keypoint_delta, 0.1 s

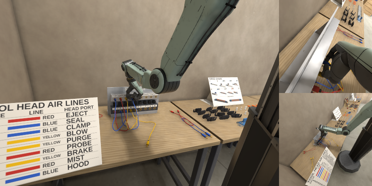R -39 351 848, -37 93 6, 91 35 22, 0, tips 20 43 128, 25 69 131, 8 54 76, -13 52 67. Base. Camera 491, 2 32 95, 100 -6 0

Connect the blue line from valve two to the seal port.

R496498507499500500499500501t505518490i504480488m500500500r500500500 B500500500
